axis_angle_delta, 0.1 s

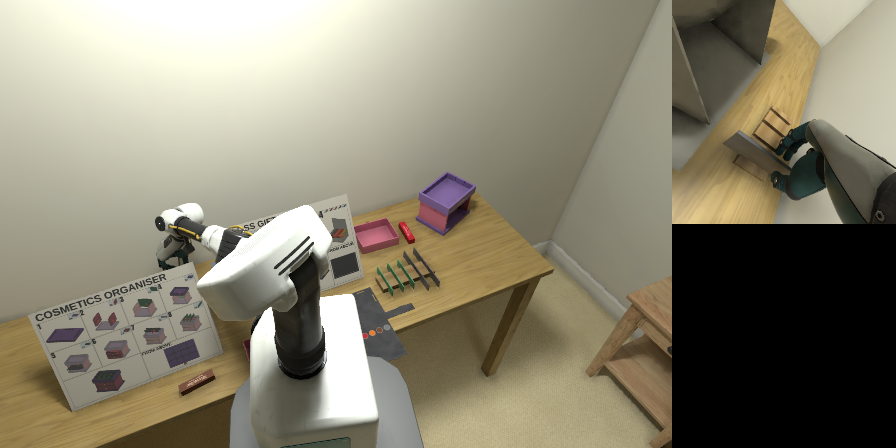R 380 -696 885, -10 -12 -99, 98 17 -12, 23, tips 15 28 124, 24 66 126, 7 66 125, -10 40 66, -21 39 60. Base. Camera -23 314 1981, -8 -72 -69, -99 14 -2

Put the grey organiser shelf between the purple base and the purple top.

position: 0.0 0.0 0.1; rotation: -0.81 -0.45 -0.38 0.1; gripper: 2.3; thumb: 0.0 -0.1 0.0; middle: 0.0 0.0 0.0; ring: 0.0 0.0 -0.1; little: 0.0 0.0 0.0
base: 0.0 0.0 0.0
